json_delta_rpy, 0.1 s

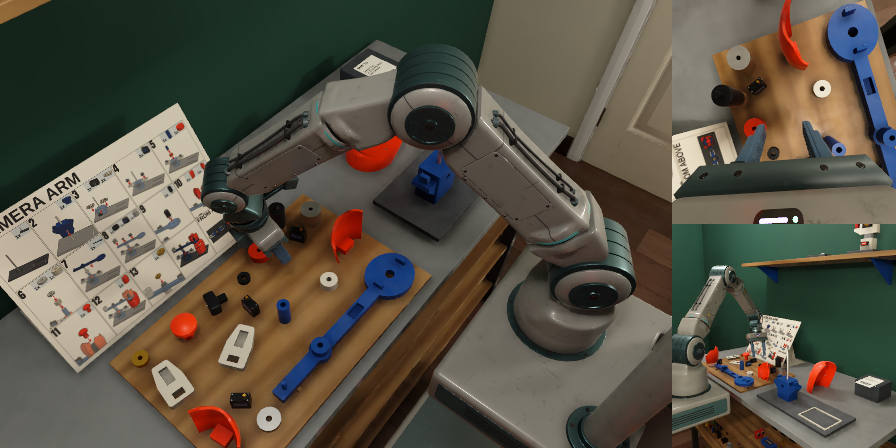R 529 200 102, -7 -30 -95, -97 24 0, 52. Base. Camera 50 613 946, 39 -49 -78, -78 -63 0

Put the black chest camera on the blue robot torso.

{"arm": {"position": {"x": 8.2, "y": 22.5, "z": -5.1}, "rotation": {"roll": 0.5, "pitch": 0.1, "yaw": -0.8}}}
